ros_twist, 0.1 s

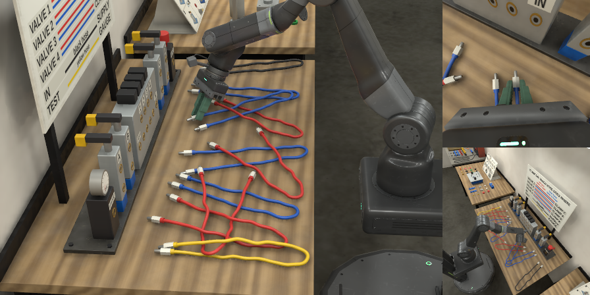R 642 -132 24, 41 29 -86, 58 -82 0, 15. Base. Camera 302 1563 1025, 14 -83 -54, -99 -13 -5

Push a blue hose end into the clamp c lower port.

twist: {linear: {x: -0.008, y: -0.002, z: 0.097}, angular: {x: 0.00, y: 0.00, z: 0.00}}
gripper: {position: 0.000}
cmd_vel: {linear: {x: 0.000, y: 0.000}, angular: {z: 0.00}}
